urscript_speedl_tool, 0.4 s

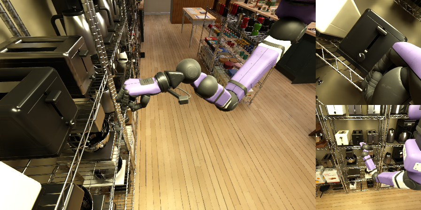R -106 326 307, -56 80 -19, -78 -59 -21, 0, tips 21 45 80, 18 50 119, 6 37 87, -9 31 78, -20 32 71. Base. Camera 1730, 0 70 72, 100 0 0

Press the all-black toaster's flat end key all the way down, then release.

speedl(in_tool([0.021, 0.189, -0.110, -0.10, -0.03, -0.01]), a=5)
rq_move(255)
set_thumb([0.000, 0.000, 0.000])
set_index([0.000, 0.000, 0.000])
set_middle([0.000, 0.000, 0.000])
set_ring([0.000, 0.000, 0.000])
set_little([0.000, 0.000, 0.000])
set_base([0.000, 0.000, 0.000])
